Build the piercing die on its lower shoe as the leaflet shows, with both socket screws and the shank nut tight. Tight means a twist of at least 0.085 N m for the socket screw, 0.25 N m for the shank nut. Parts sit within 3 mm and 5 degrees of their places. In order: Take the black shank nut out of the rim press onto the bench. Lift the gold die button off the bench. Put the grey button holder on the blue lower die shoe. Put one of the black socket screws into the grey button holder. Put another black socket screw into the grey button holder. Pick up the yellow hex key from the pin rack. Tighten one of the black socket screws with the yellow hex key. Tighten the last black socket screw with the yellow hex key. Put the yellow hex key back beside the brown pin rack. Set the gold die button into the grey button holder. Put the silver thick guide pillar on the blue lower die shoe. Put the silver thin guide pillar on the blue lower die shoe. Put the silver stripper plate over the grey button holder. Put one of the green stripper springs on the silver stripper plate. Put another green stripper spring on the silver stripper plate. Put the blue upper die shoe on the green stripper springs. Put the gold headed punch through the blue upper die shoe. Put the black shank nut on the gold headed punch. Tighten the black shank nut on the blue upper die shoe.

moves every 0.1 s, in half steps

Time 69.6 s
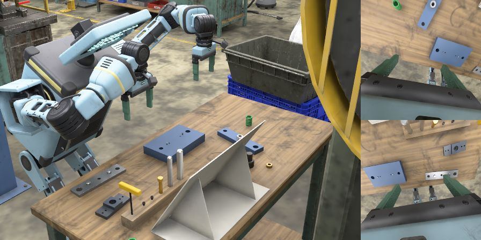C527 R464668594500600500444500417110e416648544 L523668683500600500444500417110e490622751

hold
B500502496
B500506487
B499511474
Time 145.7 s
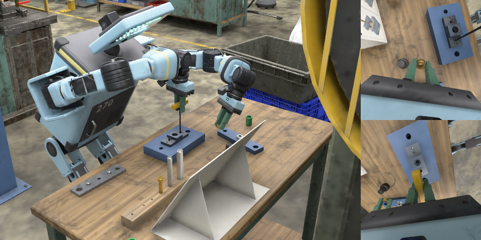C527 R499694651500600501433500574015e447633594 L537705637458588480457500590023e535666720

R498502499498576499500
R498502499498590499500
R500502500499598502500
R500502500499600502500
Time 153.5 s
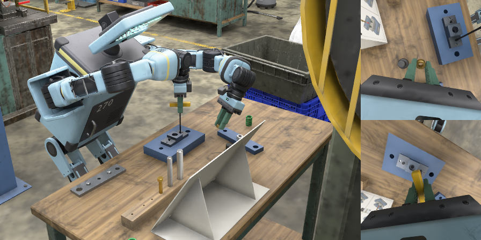C527 R498694651500600500508500600015e448634594 L537705637458588480457500590023e535666720

R498502499498604499500
R500502500499606502500
R500502500499604502500
R498502499500604500500e491466518
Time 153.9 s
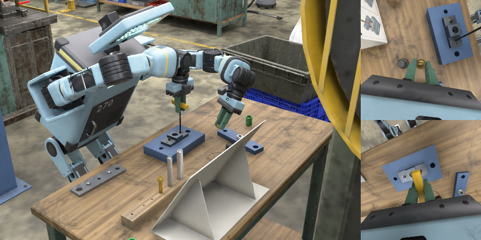C527 R498694652500600500577500564015e446628596 L537705637458588480457500590023e535666720

R498502499500602500500
R500502500499584502500
R500502500499560502500
R500498500500532500500
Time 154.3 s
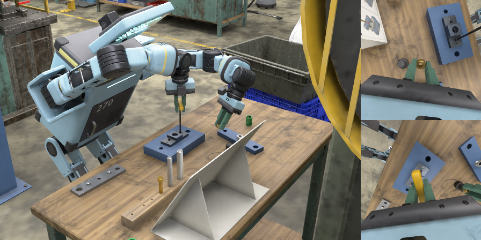C527 R498694652500600500599500513015e444623599 L537705637458588480457500590023e535666720

R500494500
R500490500
R500488500500494500500
R500494500500472500500
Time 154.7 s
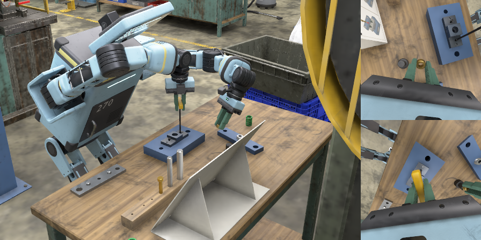C527 R498693652500600500599500516015e443622599 L537705637458588480457500590023e535666720

R500498500500446500500
R500500500500422500500
R500500500498404499500
R500500500498396499500
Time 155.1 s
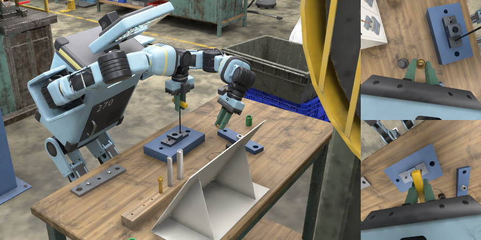C527 R498693652500600499570500571015e445627597 L537705637458588480457500590023e535666720

R500500500500394500500e509526489
R500500500500396500500
R500500500500396500500
R500500500500396500500
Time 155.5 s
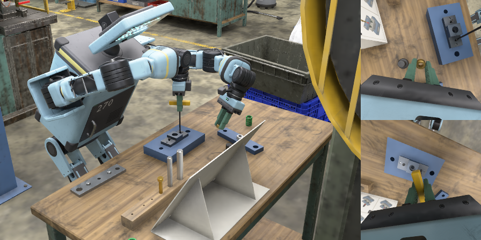C527 R498693651500600500498500600015e447633594 L537705637458588480457500590023e535666720

R502500501500394500500
R500500500500394500500e507520494
R500500500500394500500
R500500500500394500500
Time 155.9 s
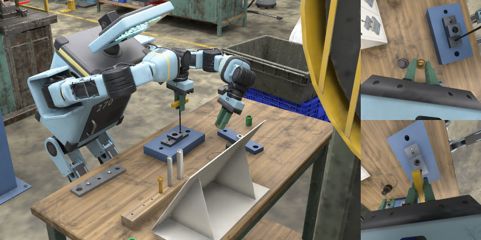C527 R498693651501600500426500567015e449638592 L537705637458588480457500590023e535665721

R500502500500394500500
R500500500500394500500
R499500502500396500500
R500500500500394500500e504514500
